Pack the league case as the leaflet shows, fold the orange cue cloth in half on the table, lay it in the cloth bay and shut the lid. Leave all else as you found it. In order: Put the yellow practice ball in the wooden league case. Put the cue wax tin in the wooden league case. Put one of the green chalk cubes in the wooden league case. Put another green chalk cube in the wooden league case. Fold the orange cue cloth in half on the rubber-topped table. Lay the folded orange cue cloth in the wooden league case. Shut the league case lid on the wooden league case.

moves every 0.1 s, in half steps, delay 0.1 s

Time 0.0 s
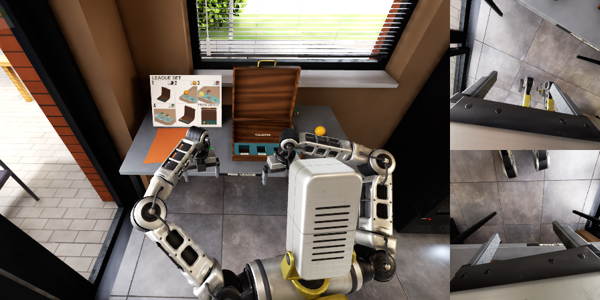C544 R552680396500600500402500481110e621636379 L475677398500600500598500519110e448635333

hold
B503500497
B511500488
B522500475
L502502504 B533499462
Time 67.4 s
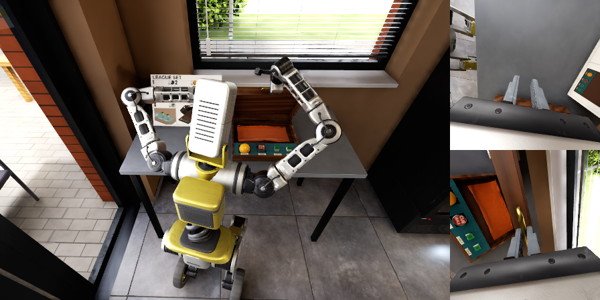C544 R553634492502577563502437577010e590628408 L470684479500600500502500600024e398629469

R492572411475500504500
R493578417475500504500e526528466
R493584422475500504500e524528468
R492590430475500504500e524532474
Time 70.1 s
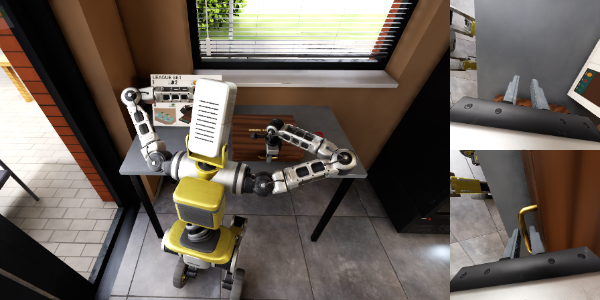C544 R552702449500600510502490599020e607653397 L470685479500600500502500600024e398629469

R498424493e491474492
R500420492500500500516e488472495
R500428492
R498446493
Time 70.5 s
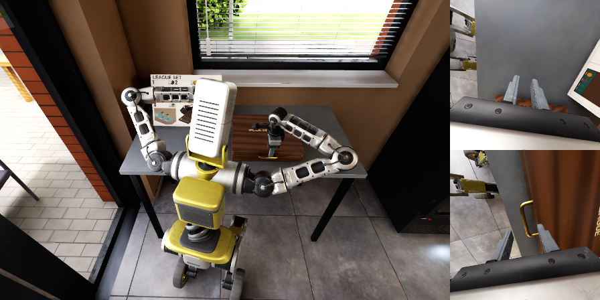C544 R552686447500599510502490599050e605647395 L470684479500600500502500600024e398629469

R500472497
R500492500
hold
hold
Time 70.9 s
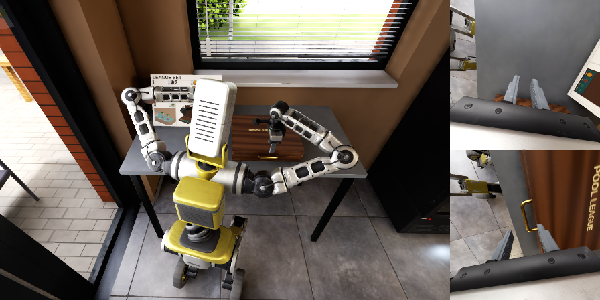C544 R552680446500599510502490599050e604645395 L470685479500600500502500600024e398629469

hold
hold
hold
hold
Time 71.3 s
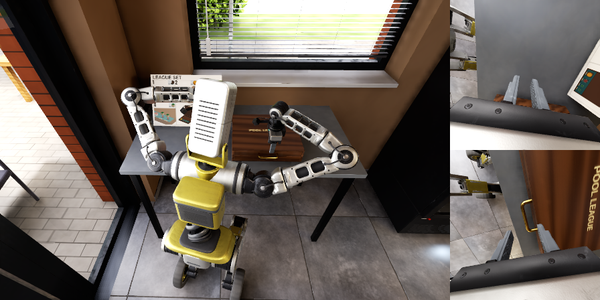C544 R552681446500599510502490599050e604645395 L470685479500600500502500600024e398629469

hold
hold
hold
hold
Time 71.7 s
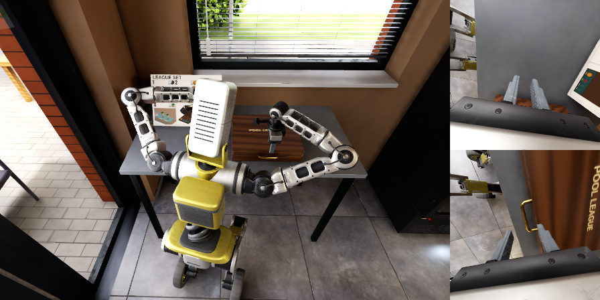C544 R552681446500599510502490599050e604645395 L470685479500600500502500600024e398629469

done
